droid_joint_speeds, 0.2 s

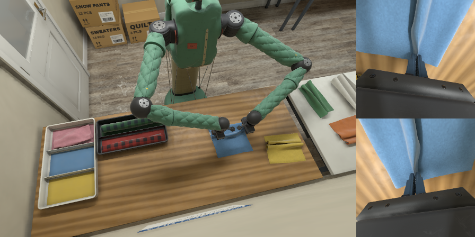R joints 92 23 -113 104 -95 68 -8, 698 25 30, 1 -1 -100, 100 0 1, 4. L joints 71 52 -88 112 74 -82 -28, 697 234 29, 1 0 -100, -100 -1 -1, 4. Torso joints 684. Base. Camera 1083 -339 1272, -42 9 -90, 21 98 1

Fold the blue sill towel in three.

[-0.01, 0.01, 0.01, -0.02, 0.03, -0.01, -0.04, 0.64, 0.00, -0.01, 0.00, -0.01, 0.02, -0.03, -0.01, 0.64, 0.000, 0.000, 0.000, 0.00]
